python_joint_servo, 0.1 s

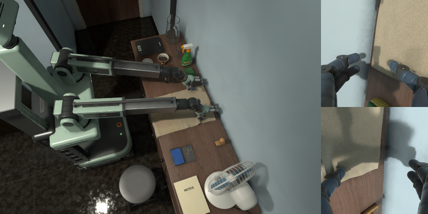R joints 10 84 271 0 -48 -10, 871 -309 854, 59 -10 -80, 81 4 59, 112, tips 0 -61 146, 12 67 147, -12 67 147. L joints -16 81 270 0 -33 16, 879 -68 851, 71 -20 -67, -70 -8 -71, 52, tips 0 35 145, 12 -34 147, -12 -34 146. Torso joints 610. Camera 397 -777 2134, 12 43 -89, 96 -27 0
right.servo_j([0.167, 1.469, 0.271, -0.003, -0.832, -0.170])
right.gripper.move(0.112)
right.move_thumb(0.000, -0.061, 0.146)
right.move_index(0.012, 0.067, 0.147)
right.move_middle(-0.012, 0.067, 0.147)
left.servo_j([-0.280, 1.419, 0.270, -0.003, -0.583, 0.279])
left.gripper.move(0.052)
left.move_thumb(0.000, 0.035, 0.145)
left.move_index(0.012, -0.034, 0.147)
left.move_middle(-0.012, -0.034, 0.146)
torso.move(0.610)

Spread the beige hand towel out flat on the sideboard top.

right.servo_j([0.168, 1.459, 0.271, 0.000, -0.822, -0.171])
right.gripper.move(0.126)
right.move_thumb(0.000, -0.083, 0.140)
right.move_index(0.012, 0.068, 0.147)
right.move_middle(-0.012, 0.068, 0.146)
left.servo_j([-0.281, 1.419, 0.271, -0.003, -0.585, 0.280])
left.gripper.move(0.050)
left.move_middle(-0.012, -0.033, 0.146)
